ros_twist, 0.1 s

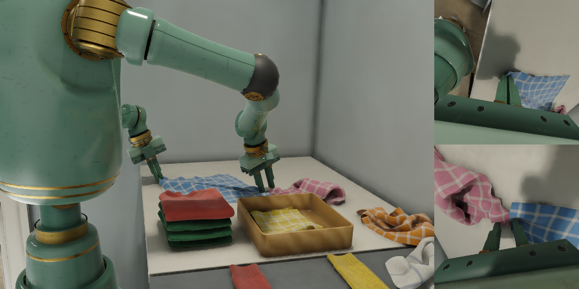R 547 -169 822, 32 -1 -95, -94 9 -32, 26. L 331 102 822, 31 -19 -93, 90 -25 35, 2. Base. Camera -233 -977 1222, 58 78 -24, 81 -59 1

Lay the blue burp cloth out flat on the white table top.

right_twist: {linear: {x: 0.024, y: -0.023, z: 0.000}, angular: {x: 0.00, y: 0.00, z: 0.00}}
right_gripper: {position: 0.026}
left_twist: {linear: {x: 0.000, y: 0.000, z: 0.000}, angular: {x: 0.00, y: 0.00, z: 0.00}}
left_gripper: {position: 0.000}
cmd_vel: {linear: {x: 0.000, y: 0.000}, angular: {z: 0.00}}
